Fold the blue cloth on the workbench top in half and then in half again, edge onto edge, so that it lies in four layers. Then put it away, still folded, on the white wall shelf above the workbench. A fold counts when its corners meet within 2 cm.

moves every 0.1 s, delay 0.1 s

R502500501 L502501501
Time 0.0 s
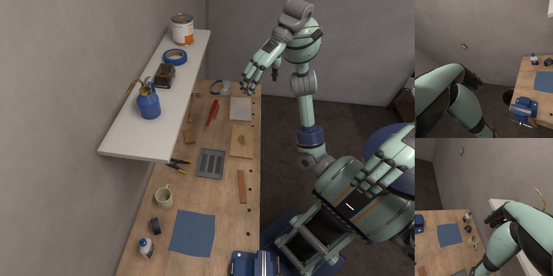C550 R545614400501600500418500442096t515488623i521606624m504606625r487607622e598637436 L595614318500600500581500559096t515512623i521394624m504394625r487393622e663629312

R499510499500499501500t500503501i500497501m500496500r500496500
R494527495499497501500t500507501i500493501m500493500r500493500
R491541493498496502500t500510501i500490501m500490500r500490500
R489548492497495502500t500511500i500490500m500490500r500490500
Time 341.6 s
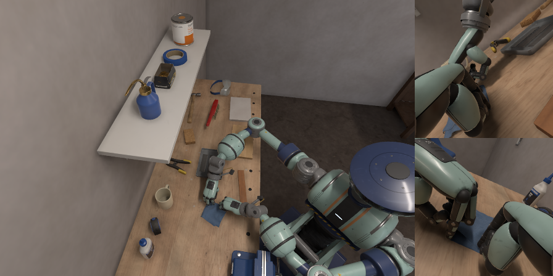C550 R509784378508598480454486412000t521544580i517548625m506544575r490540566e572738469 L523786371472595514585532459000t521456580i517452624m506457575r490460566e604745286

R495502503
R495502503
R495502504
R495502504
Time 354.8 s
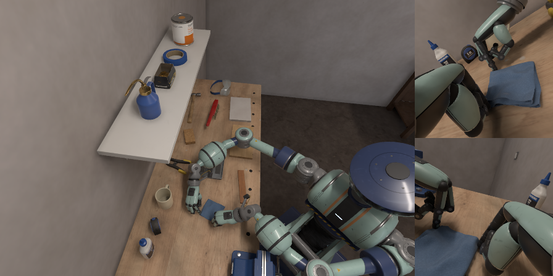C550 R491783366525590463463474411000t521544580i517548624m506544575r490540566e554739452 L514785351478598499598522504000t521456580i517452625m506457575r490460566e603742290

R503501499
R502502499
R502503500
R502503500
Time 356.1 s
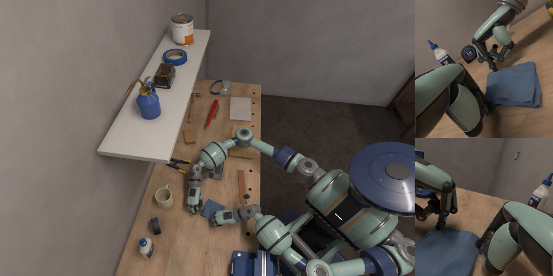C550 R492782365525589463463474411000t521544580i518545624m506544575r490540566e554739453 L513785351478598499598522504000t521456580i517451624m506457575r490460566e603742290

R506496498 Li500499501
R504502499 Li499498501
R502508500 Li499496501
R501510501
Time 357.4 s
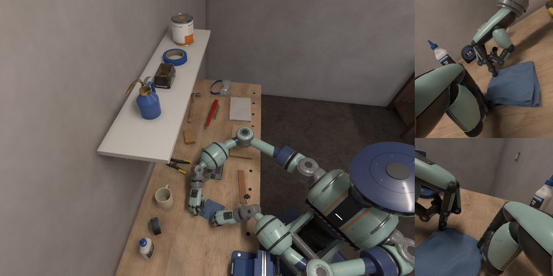C550 R494784364525589462463473411000t521544580i518546624m506544575r490540566e555739453 L514785351478598499598522504000t521456580i517451625m506457575r490460566e603742290

Ri499504501 L500490501500500505500
L499485502499500508500i500499500
L497485503499502511500i500501500e502498493
R500505502 L495488503500503512500i500499500e501501494
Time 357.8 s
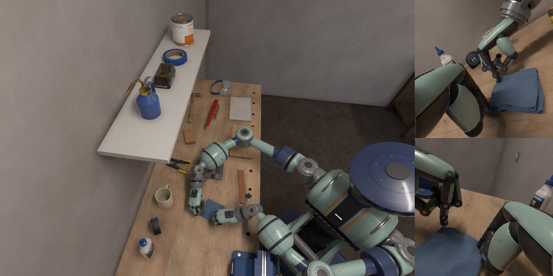C550 R494784364525589462463473411000t521544580i518546624m506544575r490540566e555739453 L512780352468595499595532503000t521456580i517452624m506457575r490460566e603740288

Ri499505502 L496493502500502508500i500499500e501504496
L499497502500501503500e501503498
Ri499506502 Li500502500
Li500503499
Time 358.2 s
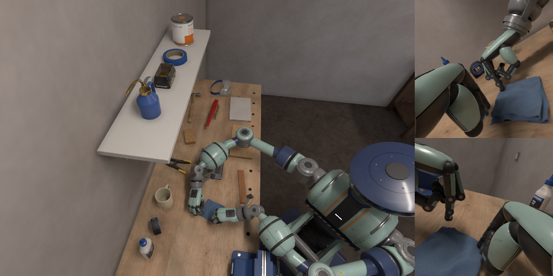C550 R494784364525589463463473411000t521544580i517547624m506544575r490540566e555739453 L511778352461592500592539501000t521456580i517452624m506457575r490460566e604740287

Li500502500
Ri499505501 L500501500i500499500
L499501500
L499502500
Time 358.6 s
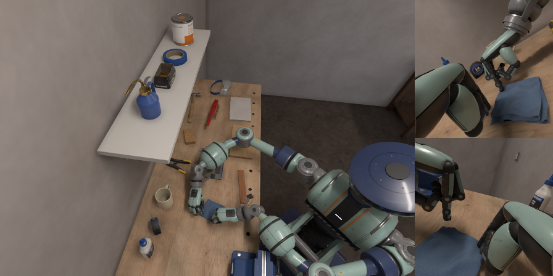C550 R494784364525589463463473411000t521544580i517547624m506544575r490540566e555739453 L511778352461592500592539501000t521456580i518454624m506457575r490460566e604740287

Ri498507502 Li500498501
Li500498501
hold
hold
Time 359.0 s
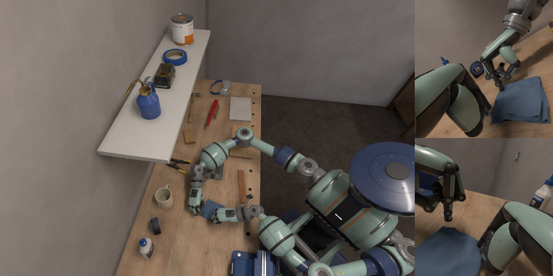C550 R494784364525589463463473411000t521544580i517548625m506544575r490540566e555739453 L511779352461592500592539501000t521456580i518453624m506457575r490460566e604740287

L502504499500499496500
L503508497500498491500
L503510497500498489500
L503511497500498490500
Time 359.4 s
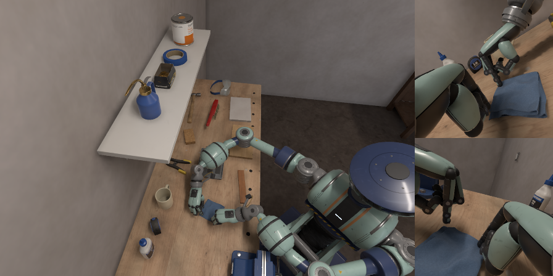C550 R494784364525589462463473411000t521544580i517548625m506544575r490540566e555739453 L512782351471596499596529503000t521456580i518452624m506457575r490460566e603740289

L502512499500499492500
R501504501 L500511500500499494500
R501499501501501501500 L500509500
R503492503501501504500 L500507500
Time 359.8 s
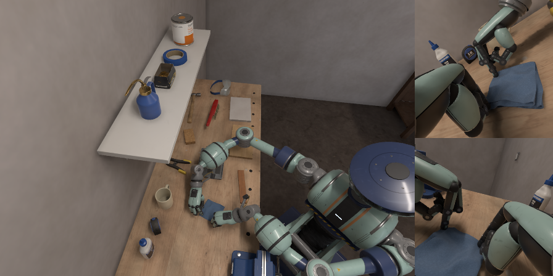C550 R494784364525590463462474411000t521544580i517550625m506544575r490540566e555739454 L512785351479598499598521504000t521456580i518453624m506457575r490460566e603741291

R511487507499504508500 L501507500i499499500
R520486512498506512500i500499500
R527489515498508515500i501497499 L502507500
R530493514498509516500i501496499 Li499497501
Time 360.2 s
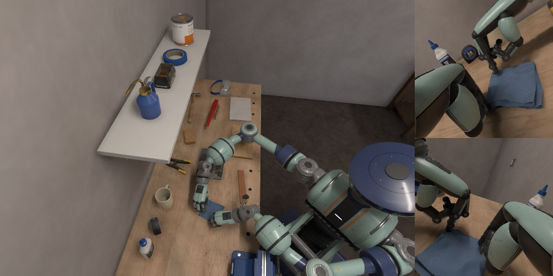C550 R500779368507592461460466415000t521544580i517550625m506544575r490540566e566738465 L512786351478598499597522504000t521456580i518454624m506457575r490460566e603741291

R531500510498509515500
R530505505497508514500 Li499497501
R527507503498506512500 Li499497501
R521505502498505509500e508500506
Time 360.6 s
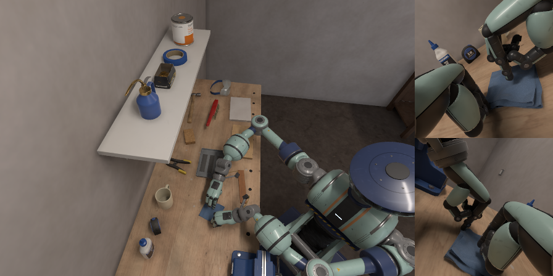C550 R512780371483590459459456420000t521544580i517548625m506544575r490540566e580736474 L513785351478598499597522504000t521456580i517453624m506457575r490460566e603741291

R511502501499503505500 Li499497501
R503500500
Li499497501
R500501501
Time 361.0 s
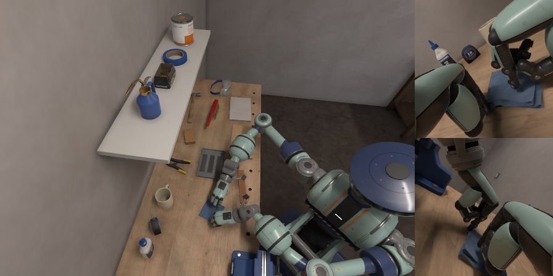C550 R514781370478588459458453422000t521544580i517548625m506544575r490540566e583736476 L513785351478598499597522504000t521456580i517453624m506457575r490460566e603741291

R500501501
R503504498500499500500
R505507496
R504509497500499500500
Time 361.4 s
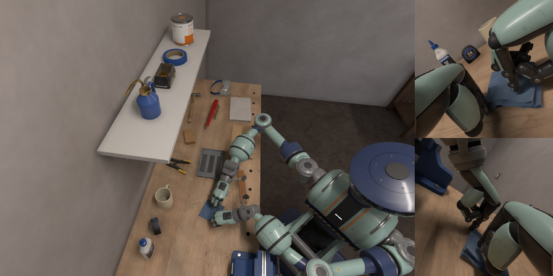C550 R515782369478588459459453422000t521544580i517548625m506544575r490540566e582736476 L513785351478598499597522504000t521456580i517453624m506457575r490460566e603741291

R501507500 Li499496501
R499505501
R499504501
R500503502
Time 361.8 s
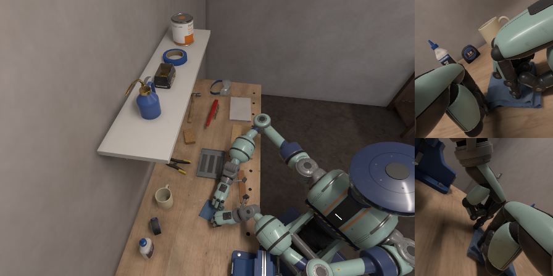C550 R516784369478588458459453422000t521544580i517548625m506544575r490540566e582736475 L513785351478598499597522504000t521456580i517453624m506457575r490460566e603741291

R501502504 Li499495502
R502502504 Li499494502
R502502504 Li499495501
R502502505i500498499
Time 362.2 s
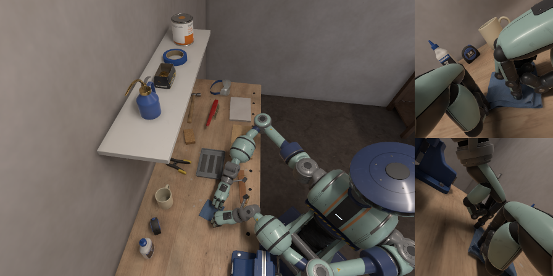C550 R516784370478588458460453422000t521544580i517550625m506544575r490540566e583736476 L513785351478598499597522504000t521456580i517452625m506457575r490460566e603741291

R502501505i500497499
R501501505i500496499 Li500499501
R501501504i500495498
R501501504i501494498 Li500500501
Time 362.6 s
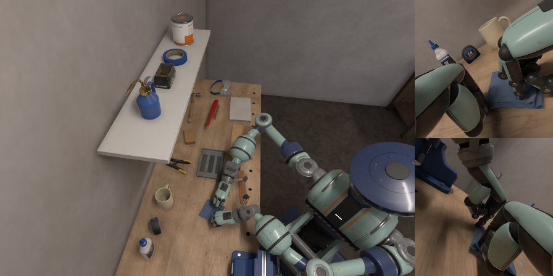C550 R517784371478588458460453422000t521544580i517549625m506544575r490540566e584736476 L513785351478598499597522504000t521456580i517452624m506457575r490460566e603741290

R501501504 Li499497501
R501502504i500498500 Li499496501
hold
hold
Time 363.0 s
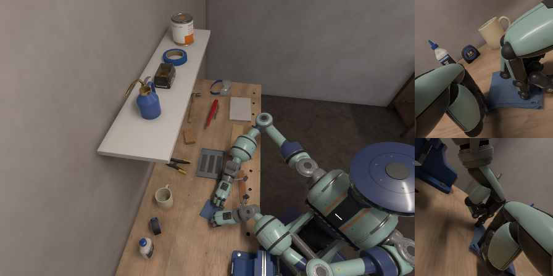C550 R518784371478588458460453422000t521544580i517549625m506544575r490540566e585736477 L513785351478598499597522504000t521456580i517453624m506457575r490460566e603741291

Li499495502
Ri500496499
R500499502
R501497503502500499500
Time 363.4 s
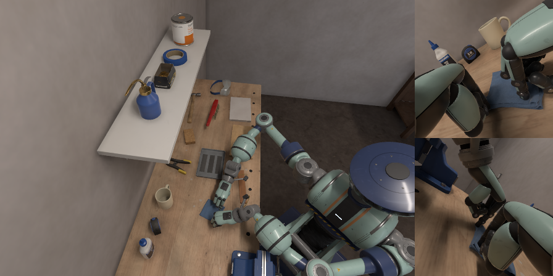C550 R518784372478588458460453421000t521544580i517548625m506544575r490540566e585736477 L513785351478598499597522504000t521456580i517452624m506457575r490460566e603741291

R502496503503500498500
R502496504504500498500
R501500504504500498500i500501500
R501504503504500498500i500502501
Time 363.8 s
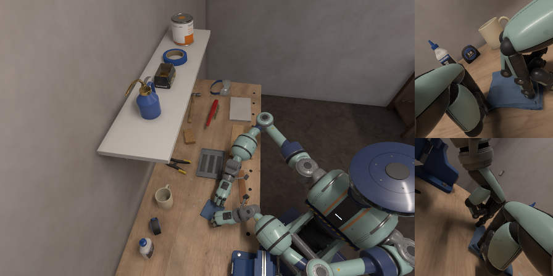C550 R519783373481591463458459419000t521544580i518545624m506544575r490540566e585735477 L513785351478598499597522504000t521456580i517452624m506457575r490460566e603741290

R500506501503500498500
R500506501503500498500
R500506501
R500505501i499501500
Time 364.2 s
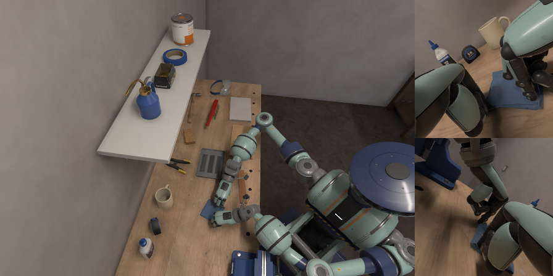C550 R519784373482593466457462418000t521544580i518547624m506544575r490540566e584735477 L513785351478598499597522504000t521456580i517451625m506457575r490460566e603741291

R499500502i499501500
R497495503
R493494506 Li499497500
R491496507i500499500 Li499498500
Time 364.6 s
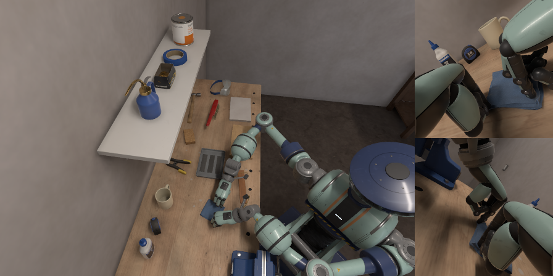C550 R518783374483593467457463418000t521544580i517548624m506544575r490540566e584735477 L513785351478598499597522504000t521456580i517452624m506457575r490460566e603741290

R494502506 Li500501500
R499507504
R500508502 Li500504499
R499505502 Li500501499
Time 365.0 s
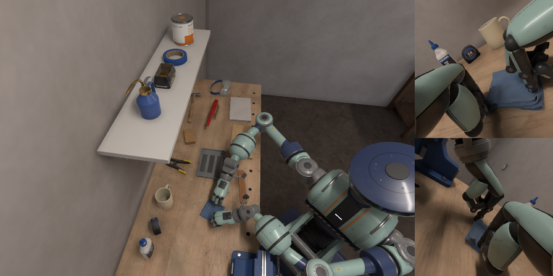C550 R516784375483593467457462418000t521544580i517548625m506544575r490540566e584735477 L512785351478598499597522504000t521456580i517453624m506457575r490460566e603741291

R498500502 Li500501499
R496495504i500501500
R489494506 Li500503499
R485496508 Li501504499
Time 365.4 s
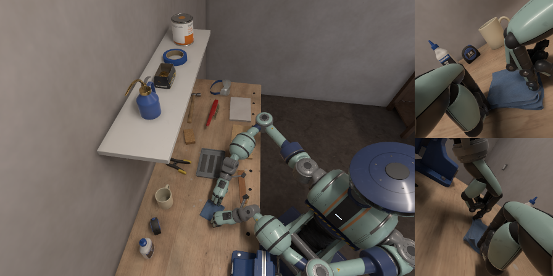C550 R514783376483593467457463418000t521544580i518546624m506544575r490540566e584735477 L512785351478598499597522504000t521456580i517453624m506457575r490460566e603741291

R490502506i500502501 Li501505498
R497507504i500502501 Li501506497
R500508502 Li501506497
R500506502 Li501508497
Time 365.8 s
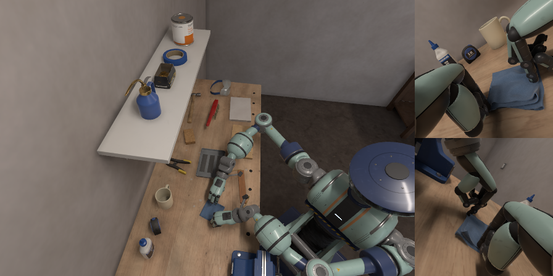C550 R512784378483593466457462418000t521544580i518547624m506544575r490540566e583736476 L512785351478598499597522504000t521456580i518456622m506457575r490460566e603741291

R500506502i499501500 Li501507497
Ri499501500 Li501507497
Ri499501500 Li501505498
Li501503499
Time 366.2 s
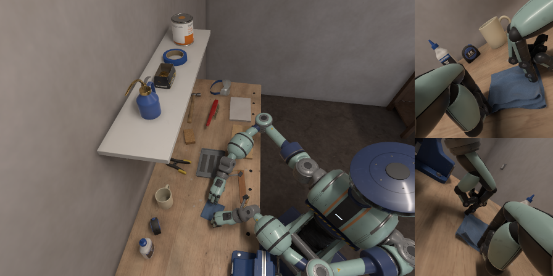C550 R512784378483593466457462418000t521544580i517548624m506544575r490540566e584736476 L512786351478598499597522505000t521456580i519461621m506457575r490460566e603742291

L501505501i501504498
L503499501i500503498
L507492502500501499500i498499500
L512482504500503500500i500501499e501491492
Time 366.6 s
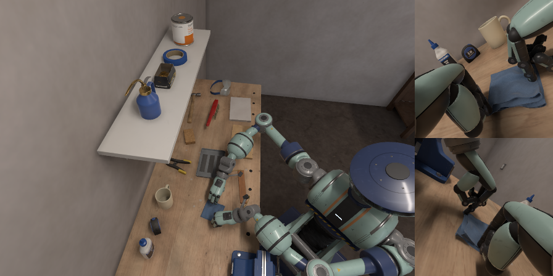C550 R512784378483592466457462418000t521544580i517548624m506544575r490540566e584736476 L514784351479598499598521504000t521456580i519462620m506457575r490460566e603741290

L518475507500505500500i499496502
L525476514500510500500i499495503
L528482519499515500500i499494503
L526487520499516500500i499496502
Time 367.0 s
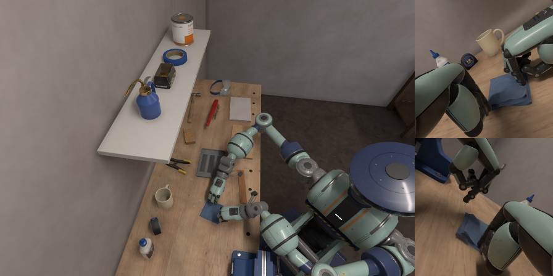C550 R512784378483592466457462418000t521544580i517548624m506544575r490540566e584736476 L523775356479598502597521491000t521456580i518455624m506457575r490460566e604736284

L521490516500513500500
Ri500499499 L513494510500508499500
Ri500498499
Ri500497499
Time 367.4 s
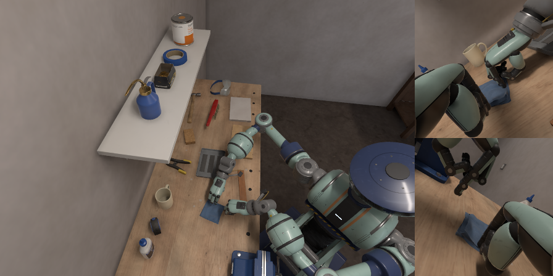C550 R512784378483592466457462418000t521544580i517548624m506544575r490540566e584736476 L529773360479598504595521478000t521456580i518454624m506457575r490460566e605735282

Ri501495498
R501505502i501494498
Ri501493497
Ri501492497 L500499502
hold
Ri502492496 L501499502
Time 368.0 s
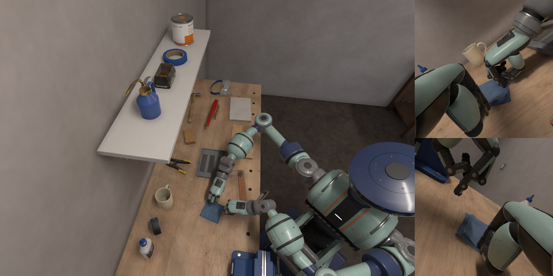C550 R512784377483592466457462418000t521544580i518546624m506544575r490540566e584736476 L528772360480598504595521479000t521456580i518454624m506457575r490460566e605735283

Ri502491496
Ri502491496
Ri500492496
Ri500494497
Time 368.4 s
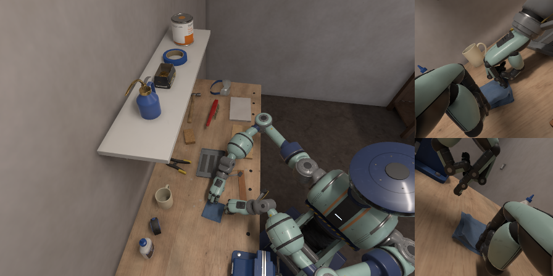C550 R512784378483592466457462418000t521544580i519541622m506544575r490540566e584736476 L528772360480598504595521479000t521456580i518454624m506457575r490460566e605735283

Ri501494497
Ri500497498
hold
R501504502i500498499 L501498501e500499499
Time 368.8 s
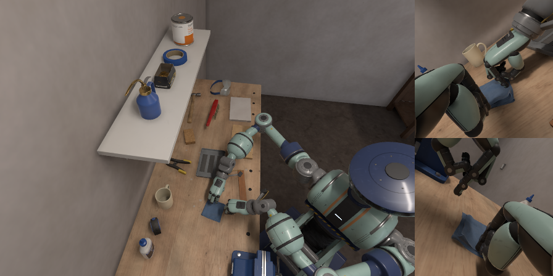C550 R512784378483593466457462418000t521544580i519539621m506544575r490540566e584736476 L528772360480598504595521479000t521456580i518454624m506457575r490460566e605735283

R501500502i499499499 L500494501e500495499
R501493502e489493494 L500488501e500490498
R501485501e489490494 L501483501e501486498
R501478501i498505503e490487495 L502478500e500485498
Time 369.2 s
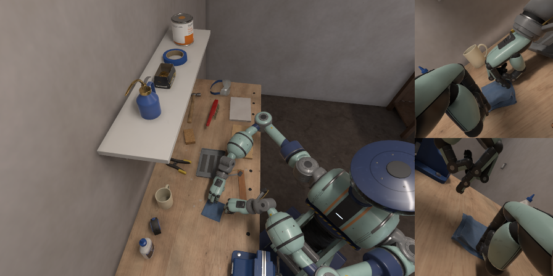C550 R512783378483593467457463418000t521544580i519538620m506544575r490540566e583732476 L528769360480598504595521479000t521456580i518454624m506457575r490460566e605730283

R502472501i498508504e490480495 L502471500e500480498
R501472501i499507503e489477494 L502473501e500479498
R501475501e488476494 L502476501e500480498
R501477501e488477494 L501478501e500481498
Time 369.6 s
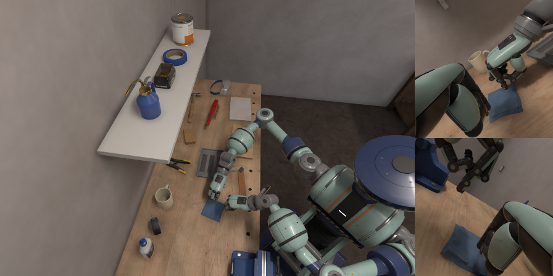C550 R512772378483593467457463418000t521544580i518545624m506544575r490540566e584723476 L528758360480598504595521479000t521456580i518454624m506457575r490460566e605720283

R501477501e488477494 L501477501e500481498
R501476501e488477494 L501476501e500480498
R501476502e488477494 L502476501e500481498
R501475502e488476494 L502475501e500480498
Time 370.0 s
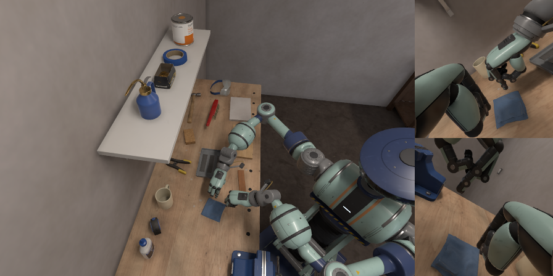C550 R512762378483593467457463418000t521544580i518545624m506544575r490540566e584713477 L528749360480598504595521479000t521456580i518454624m506457575r490460566e605710283

R501476501e487476493 L502476501e500480498
R501475501e487477493 L501476501e500480498
R501475501e487477493 L501475500e500480498
R501475501e487477493 L501475501e500480498
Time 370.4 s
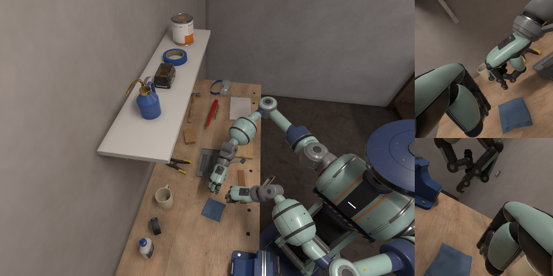C550 R512752378483593467457463418000t521544580i518545624m506544575r490540566e584703477 L528738360480598504595521479000t521456580i518454624m506457575r490460566e605700283

R501477501e487477493 L502477501e500480498
R501476502e487477493 L502477501e500480498
R501477502e487477493 L502476501e501481498
R501479501e486480493 L501479501e500484498
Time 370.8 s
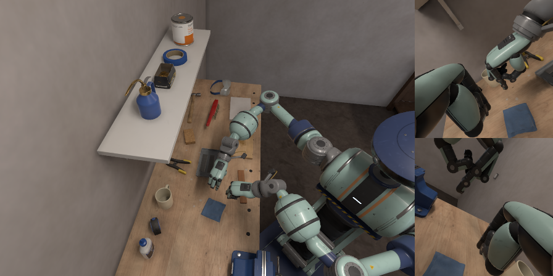C550 R512742378483593467457463418000t521543580i518545624m506544575r490540566e584693477 L528729360480598504595521479000t521456580i518454624m506457575r490460566e605689283

R501484501e485481493 L502484501e500486498
R500488501e485484492 L501489501e501490497
R501495502 L501495501
hold
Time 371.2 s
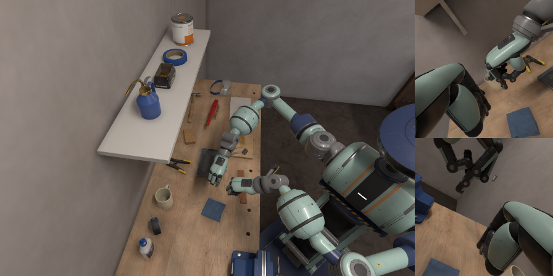C550 R512736378483593467457463418000t521543580i518545624m506544575r490540566e584686476 L528722360480598504595521479000t521456580i518454624m506457575r490460566e605684283

L502499501
hold
hold
hold
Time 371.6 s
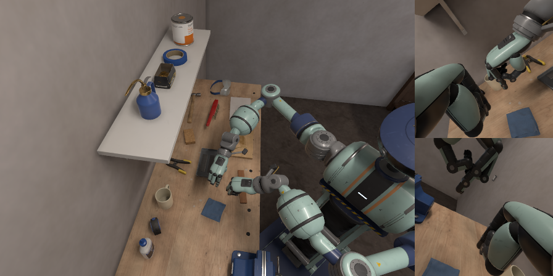C550 R512736378483593467457463418000t521543580i518545624m506544575r490540566e584686477 L528723360480598504595521479000t521456580i518454624m506457575r490460566e605684283

R501499501t500501503i499508502m500500502
Rt499496524i498525505m499502517r500498509
Rt496474542i498543504m498522540r499506534
Rt494450537i502550499m498544544r498539553
Rt496450518i503534498m499553531r498558543
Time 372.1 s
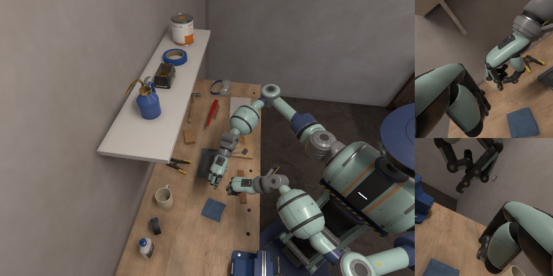C550 R512736378483593467457463418019t518530615i516575629m505554606r489540591e584686476 L528723360480598504595521479000t521456580i518454624m506457575r490460566e605684283

Rt499473502m500536510r499558518
Rt500489498i503512497m500517501r500526503
Rt500495499m500511499r500514498
hold
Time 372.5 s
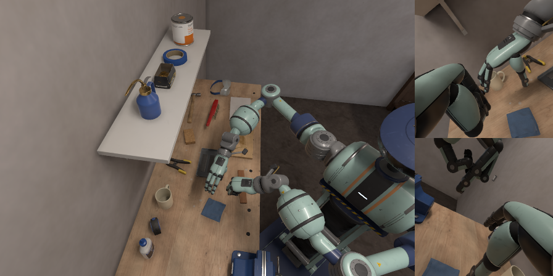C550 R512736378483593467457463418096t515491624i520603625m504600626r488601623e584686476 L528723360480598504595521479000t521456580i518454624m506457575r490460566e605684283

hold
Rm500501500
hold
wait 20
R501502500501505499500t500508501i500493501m500497500r500497500 L508500491
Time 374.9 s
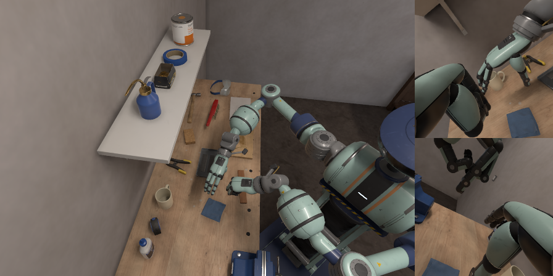C550 R512736378483593467457463418096t515488623i521606624m504607625r488607622e584686476 L528722360480598504595521479000t521456580i518454624m506457575r490460566e605684283

R501505499502511498500t500512501i500490501m500493500r500493500 L515500481
R501507497502514498500t500513501i500489501m500490500r500491500e482492489 L519500474500499501500
R501507496502514498500t499511500i500490500m500490500r500490500e481499491 L523500470
R501507497502515497500t499511500i500490500m500490500r500490500e480506489 L526501466500499500500
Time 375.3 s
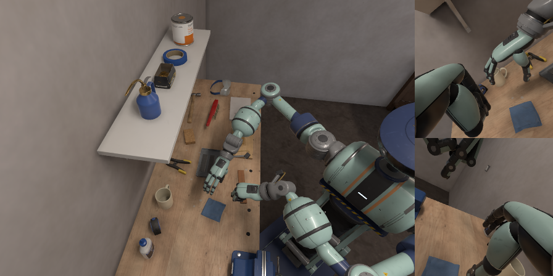C550 R511739377481594473442467425077t515502624i521592626m504596625r488597622e582683476 L535723350479598504595522479000t521456580i518454624m506457575r490460566e609685271

R499506498503517497500t500511500i500489500m500489500r500489500 L528501462500498499500
R499509498503518497500t500511500i500489500m500489500r500489500 L532502457e528504453
R498508497503519497500t500511500i500489500m500489500r500489500 L534502453e533503452
R499509496503519497500t500510500i500490500m500489500r500489500 L534502452500499500500e537504453
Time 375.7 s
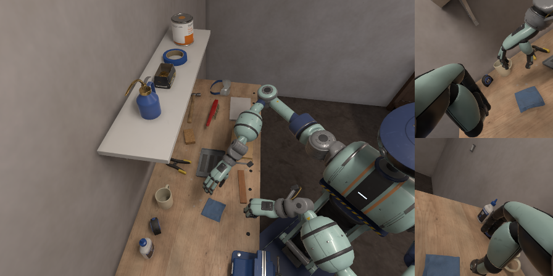C550 R510743376480596482424473441049t515516624i521578625m504582625r488583622e578686473 L547724333479598504596522481000t521456580i518454624m506457575r490460566e619686253

R499509496503520497500t500509500i500493500m500489500r500490500 L534501454500498500500
R499510496503519497500t500502500i500495500m500489500r500490500 L533501456
R498513497502519496500t500502500i500496500m500495500r500495500 L530502460499499499500
R498515497502519495500t500499500i500499500m500499500r500496500 L525502466499499499500
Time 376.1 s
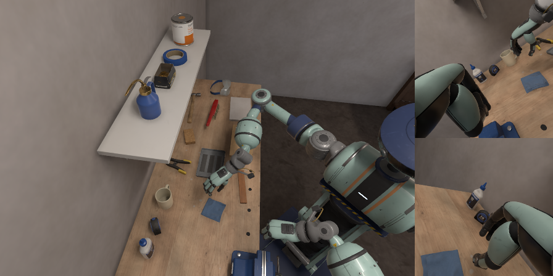C550 R509747374481598491410479463032t515523624i521570625m504570626r488571622e569688467 L560724314478598504596522483000t521456580i518454624m506457575r490460566e636687237

R499516496501519495500t501510498i500494499m500498499 L516501479
R499517496500519495500t500501500i500499500m500498500 L507500492
R498518496500519495500t500502500i500498500m500498500
R497518496500519495500t500497501i500502500m500500501
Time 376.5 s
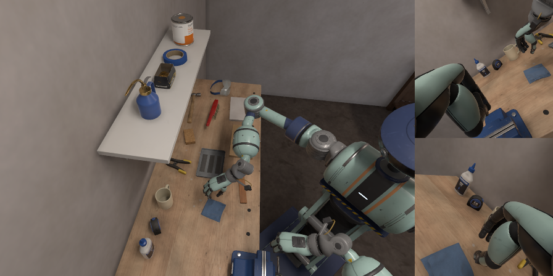C550 R508755373486599496402486489027t515526624i521567625m504568625r488569622e560692459 L564725308479598504596521484000t521456580i518454624m506457575r490460566e642688233

R498518496500518495500i500501500
R498518496500519495500
R498517496501519495500m500500499
R499517495501519495500e477511464
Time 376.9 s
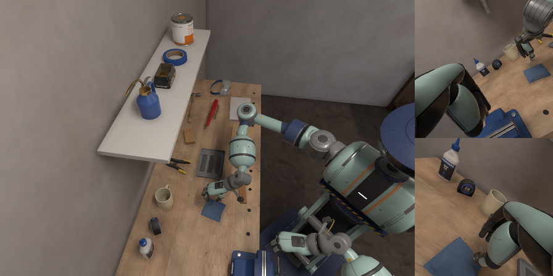C550 R507762371493600499402493516028t515525624i521568625m504568626r488569622e552696449 L564725308479598503596521484000t521456580i518454624m506457575r490460566e642688233

R498518496500518495500e480510466
R498517496500518495500e482509467
R499512498500513496500
hold
